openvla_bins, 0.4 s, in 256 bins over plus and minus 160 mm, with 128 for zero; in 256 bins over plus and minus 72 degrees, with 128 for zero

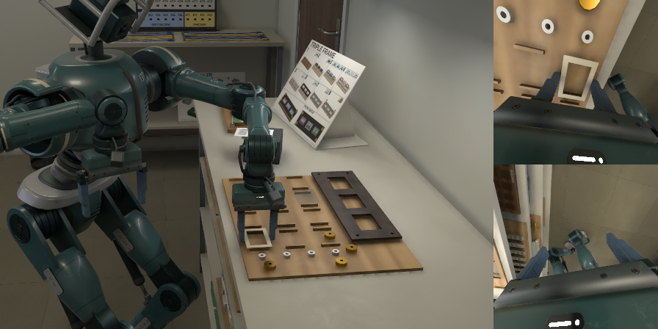R -273 81 1259, -3 92 39, -84 19 -51, 110. L 23 159 1382, -2 92 39, -99 3 -14, 59. Base. Camera 1513, 3 -92 -39

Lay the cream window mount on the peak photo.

128 128 128 128 128 128 255 128 123 126 128 128 128 109 128 128 128
